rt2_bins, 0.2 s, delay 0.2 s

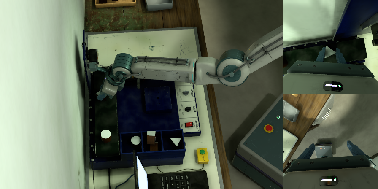R 724 -239 1111, 0 0 -100, 0 -100 0, 110. L 649 723 922, 37 22 -90, 50 -87 0, 33. Camera -93 1339 2386, 36 -41 -84, -75 -66 0

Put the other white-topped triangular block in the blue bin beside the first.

0 128 128 128 128 128 128 0 122 125 133 128 128 128 189
